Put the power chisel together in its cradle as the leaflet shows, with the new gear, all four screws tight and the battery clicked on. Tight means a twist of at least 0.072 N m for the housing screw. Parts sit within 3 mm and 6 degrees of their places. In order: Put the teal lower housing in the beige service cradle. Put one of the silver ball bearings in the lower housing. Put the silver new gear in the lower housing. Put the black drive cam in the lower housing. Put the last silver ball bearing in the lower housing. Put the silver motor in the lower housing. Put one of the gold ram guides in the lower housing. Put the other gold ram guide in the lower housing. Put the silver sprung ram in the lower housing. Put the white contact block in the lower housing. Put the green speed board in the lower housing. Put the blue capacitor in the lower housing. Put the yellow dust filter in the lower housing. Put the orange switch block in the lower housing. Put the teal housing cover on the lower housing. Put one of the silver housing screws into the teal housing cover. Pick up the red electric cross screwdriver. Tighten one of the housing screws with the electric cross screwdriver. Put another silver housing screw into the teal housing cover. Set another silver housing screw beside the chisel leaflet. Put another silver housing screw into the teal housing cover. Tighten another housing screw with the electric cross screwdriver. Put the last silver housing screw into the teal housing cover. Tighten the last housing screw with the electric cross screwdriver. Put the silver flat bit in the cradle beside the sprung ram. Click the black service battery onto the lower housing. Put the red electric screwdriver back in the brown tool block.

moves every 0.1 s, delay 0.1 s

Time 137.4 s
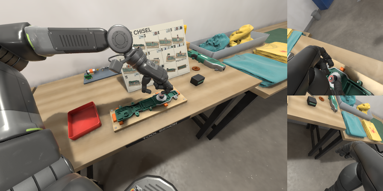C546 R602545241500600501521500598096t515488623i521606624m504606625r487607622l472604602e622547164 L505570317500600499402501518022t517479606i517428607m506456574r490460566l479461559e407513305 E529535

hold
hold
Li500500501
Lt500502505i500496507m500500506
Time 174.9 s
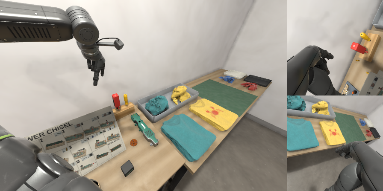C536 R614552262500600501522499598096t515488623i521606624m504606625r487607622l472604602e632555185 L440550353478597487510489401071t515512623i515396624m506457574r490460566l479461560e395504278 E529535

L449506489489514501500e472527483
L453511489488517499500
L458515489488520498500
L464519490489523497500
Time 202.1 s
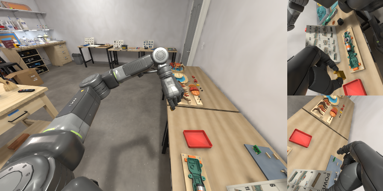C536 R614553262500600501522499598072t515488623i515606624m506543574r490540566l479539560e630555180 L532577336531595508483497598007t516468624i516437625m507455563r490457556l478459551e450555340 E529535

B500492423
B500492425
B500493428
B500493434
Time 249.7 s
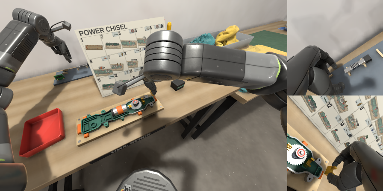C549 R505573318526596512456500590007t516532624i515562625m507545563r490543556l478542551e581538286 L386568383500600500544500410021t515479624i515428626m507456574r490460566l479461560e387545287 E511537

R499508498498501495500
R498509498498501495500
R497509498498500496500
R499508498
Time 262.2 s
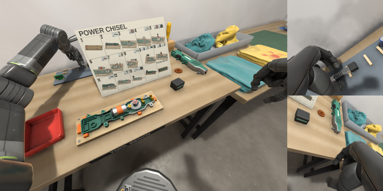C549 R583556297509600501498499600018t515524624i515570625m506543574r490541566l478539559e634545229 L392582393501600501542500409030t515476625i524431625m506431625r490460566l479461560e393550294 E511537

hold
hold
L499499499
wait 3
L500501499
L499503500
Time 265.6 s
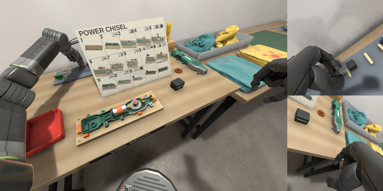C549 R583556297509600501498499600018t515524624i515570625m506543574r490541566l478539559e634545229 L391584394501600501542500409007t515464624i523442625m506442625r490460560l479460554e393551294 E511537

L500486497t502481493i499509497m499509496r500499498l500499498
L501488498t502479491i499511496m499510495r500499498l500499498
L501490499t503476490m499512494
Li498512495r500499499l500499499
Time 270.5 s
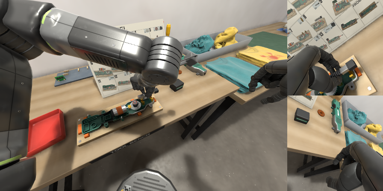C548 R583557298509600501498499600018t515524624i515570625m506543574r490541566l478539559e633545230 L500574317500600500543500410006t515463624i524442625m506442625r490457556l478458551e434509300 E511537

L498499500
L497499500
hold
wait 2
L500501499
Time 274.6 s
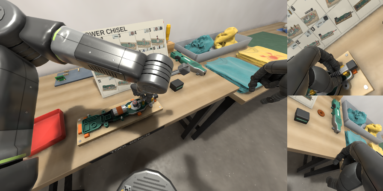C548 R583558298509600501498499600018t515524624i515570625m506543574r490541566l478539559e633545230 L500583317504600498540497409006t515464624i524443625m506443625r490457556l478458551e431515303 E511537

Lt500501500i500499500m500499500
Lt500501500i501498500m500498500
Lt500501499i500498499m500498499
Lt500502500i500497500m500497500
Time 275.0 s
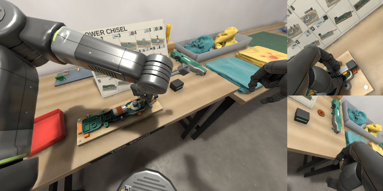C548 R583558298509600501498499600018t515524624i515570625m506543574r490541566l478539559e633545230 L500584317504600498540496409011t515466625i524440625m506441625r490457556l478458551e431515303 E511537

Lt500509499i500491500m500492500r500502503l501502502
Lt500510500i500489501r500503504l500501502
L499500499t500510500i500488501r500502506l500502505
Lt500502500i500489501m500497501l500500504
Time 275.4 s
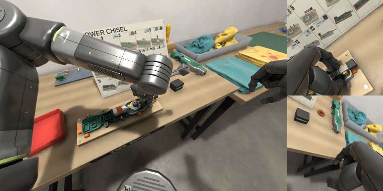C548 R583557298509600501498499600018t515524624i515570625m506543574r490541566l478539559e633545230 L500584317504600498540496409025t515474624i524435624m506434624r490459559l478459553e431515303 E511537

Lt500499500i500492501m500498501l500501502
Lt500497500i500494501m500498501r500500502l500500502
Lr500500502
Lm500497501r500500503l501501503
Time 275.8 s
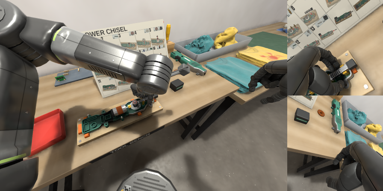C548 R583558298509600501498499600018t515524624i515570625m506543574r490541566l478539559e633545230 L500583317504600498540497409028t515474624i523429625m506433625r490460565l478461558e431515303 E511537

Li501497501
Li501498501
Lm500498501
L499495500i501499501m500498502e500495497
L499483500
L494471499500502500500i500502500m500501500
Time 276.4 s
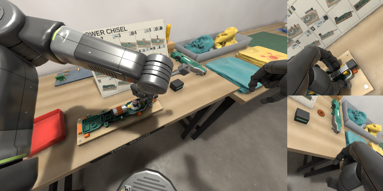C549 R583557298509600501498500600018t515524624i515570625m506543574r490541566l478539559e633545230 L500582317504600498540497409029t515474624i524428626m506431626r490460566l479461559e431513301 E511537

L484465496500505500500i499504499
L472469495501509501500i499504499
L462479496501513501500m500501499
L456487496501515501500i500501500e444507480
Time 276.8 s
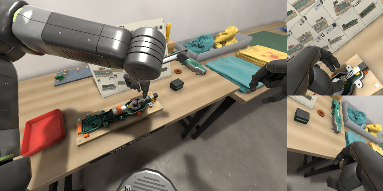C549 R583557298509600501498499600018t515524624i515570625m506543574r490541566l478539559e633545230 L490569316503600499529498404026t515474624i523432625m506432626r490460566l479461559e416510296 E511537

L452492494502516502500
R499499499 L457494493502514502500
L469496494501510501500
L483497496500506501500
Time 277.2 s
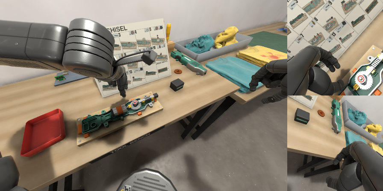C549 R583557298509600501498499600018t515524624i515570625m506543574r490541566l478539559e634545230 L474566314501600500511500401026t515474624i523432625m506433625r490460566l479461559e396516286 E511537

hold
L499499499
hold
hold
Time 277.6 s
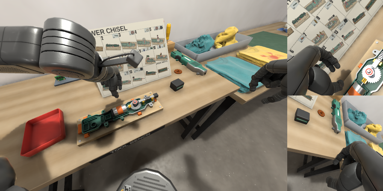C549 R583557298509600501498499600018t515524624i515570625m506543574r490541566l478539559e633545230 L471566313500600500507500400026t515474624i523432625m506433625r490460566l479461559e393517285 E511537

L495500500501504500500t500506500i500494500m500494500
L490501501502510499500t500509500i500491500m500491500
L485503502502515499500
L482503502502518499500
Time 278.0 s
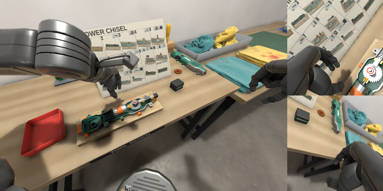C549 R583557298509600501498499600018t515524624i515570625m506543574r490541566l478539559e633545230 L469567314501600502498502400039t515480624i523426625m506426625r490460566l479461559e387522281 E511537

L481503502502519499500
L481502503502519499500
L480502503502519499500
L480503503502520499500
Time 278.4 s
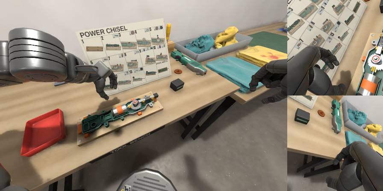C549 R583557298509600501498499600018t515524624i515570625m506543574r490541566l478539559e634545230 L461568315502600504471504404044t515482624i523424625m506424625r490460566l479461559e375534271 E511537

L482504502502520499500
L483504503502520499500
L483504503502519500500
L480504503502519499500
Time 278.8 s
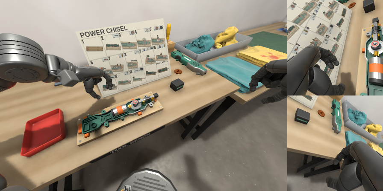C549 R583557298509600501498499600018t515524624i515570625m506543574r490541566l478539559e634545230 L453570317505600506443507418044t515482624i523424625m506424625r490460566l479461559e369543260 E511537

L470503501502519499500
L459501500502519498500
L451501499502518498500
L447501498502517498500e494522470
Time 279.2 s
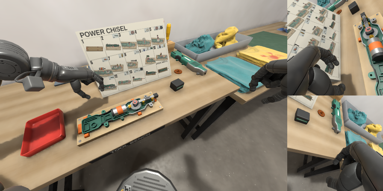C549 R583557298509600501498499600018t515524624i515570625m506543574r490541566l478539559e634545230 L437571317509599506424511436044t515482624i523423625m506424625r490460566l479461559e364552247 E511537

Re500500500 L446502496502517499500
L445503494502516499500e499517479
L446501490501510499500
L447501486501505499500
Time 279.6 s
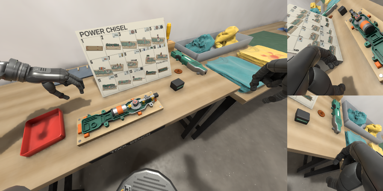C549 R583556298509600501498499600018t515524624i515570625m506543574r490541566l478539559e634545230 L418572315513599507413515453044t515482624i523423625m506424625r490460566l479461559e363559237 E511537

L449499486501501499500e501515482
L452498488501499499500
L462498491
L475499493
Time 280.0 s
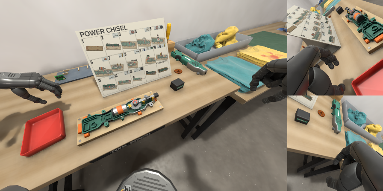C549 R583557298509600501498499600018t515524624i515570625m506543574r490541566l478539559e634545230 L397572310516598509413518454044t515482624i523423625m506424625r490460566l479461559e364565230 E511537

L488499496
hold
L500499500500500500500
L501499500
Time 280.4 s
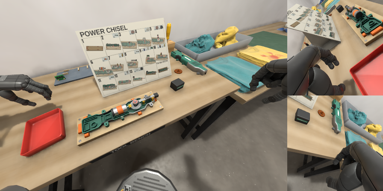C549 R583557298509600501498499600018t515524624i515570625m506543574r490541566l478539559e634545230 L392572308516598508413518454044t515482624i523423625m506424625r490460566l479461559e364565229 E511537

hold
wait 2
L502499500
L503498500
hold
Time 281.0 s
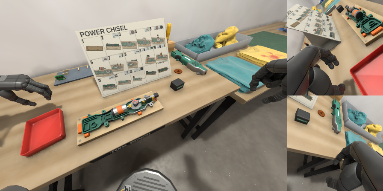C549 R583557298509600501498499600018t515524624i515570625m506543574r490541566l478539559e634545230 L392572308516598508413518454044t515482624i523423625m506424625r490460566l479461559e364565229 E511537

L501499500
hold
hold
B500502496
B499508484
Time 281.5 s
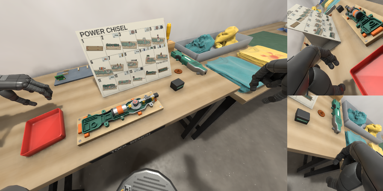C549 R583557298509600501498499600018t515524624i515570625m506543574r490541566l478539559e634545230 L393572308516598508413518454044t515482624i523423625m506424625r490460566l479461559e363565229 E511537

B498516467
B497524451
B497529441
B497531437
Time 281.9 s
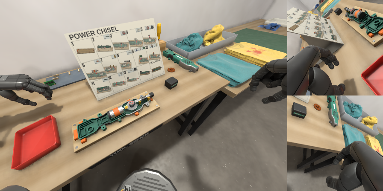C549 R583557298509600501498499600018t515524624i515570625m506543574r490541566l478539559e633545230 L393572308516598508413518454044t515482624i523423625m506424625r490460566l479461559e363565229 E511537

B497530439
B497525448
B498518462
B499509481
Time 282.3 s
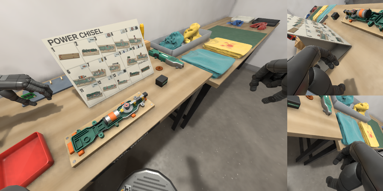C549 R583556298509600501498499600018t515524624i515570625m506543574r490541566l478539559e635545230 L393573308516598508413518454044t515482624i523423625m506424625r490460566l479461559e365565229 E511537

hold
hold
hold
hold
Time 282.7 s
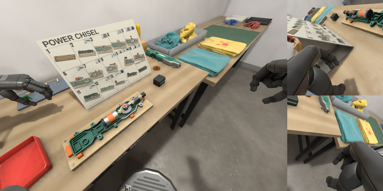C549 R583557298509600501498499600018t515524624i515570625m506543574r490541566l478539559e633545230 L393572308516598508413518454044t515482624i523423625m506424625r490460566l479461559e363565229 E511537

R499499500
E512501
E538502
E572503
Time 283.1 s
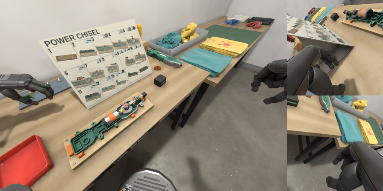C549 R586557294509600500502499600018t515524624i515570625m506543574r490541566l478539559e634545224 L397572313516598507411518458044t515482624i523423625m506424625r490460566l479461559e364565236 E514537

E603504
E620505
E621505
E602504
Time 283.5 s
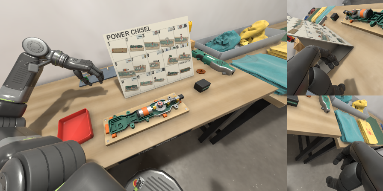C547 R607557249508600496546499589018t515524624i515570625m506543574r490541566l478539559e619546166 L446573350518598499402518501044t515482624i523423625m506424625r490460566l479461559e382565295 E541538

E569503
hold
hold
hold
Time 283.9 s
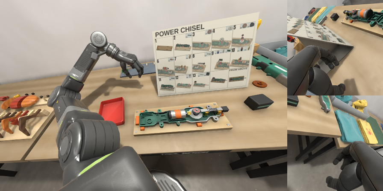C545 R610558224507600494566499575018t515524624i515570625m506543574r490541566l478539559e601546140 L476573360517598495405518524044t515482624i523423625m506424625r490460566l479461559e401566321 E554539

hold
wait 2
L503499511500497500500
L506499524500494500500
L509499537500491500500
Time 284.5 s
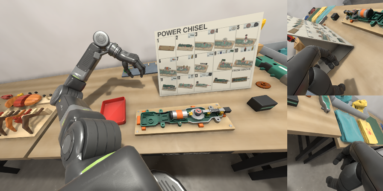C545 R610558223507600494566499575018t515524624i515570625m506543574r490541566l478539559e601546139 L477573363518598496404518522044t515482624i523423625m506424625r490460566l479461559e403564323 E554539

L512498546500489501500
L516496548501488501500
L520495547501488500500
L525496542501488500500
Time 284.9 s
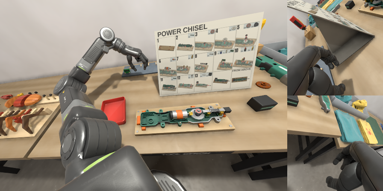C545 R610558223507600494566499575018t515524624i515570625m506543574r490541566l478539559e601546139 L484572384518598498402518505044t515482624i523423625m506424625r490460566l479461559e411556331 E554539

L530498538501488500500
L533499536501488500500
L536499535501489500500
L539499529501491500500
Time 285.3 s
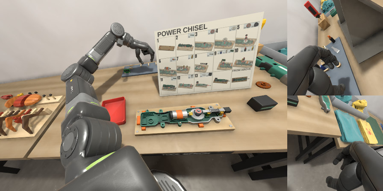C545 R610558223507600494566499575018t515524624i515570625m506543574r490541566l478539559e601546139 L495572399517599501402517491044t515482624i523423625m506424625r490460566l479461559e423549339 E554539

L544498521501492500500e534484514
L547499515501494500500
L549500511501496500500e536486511
L550503508501496500500
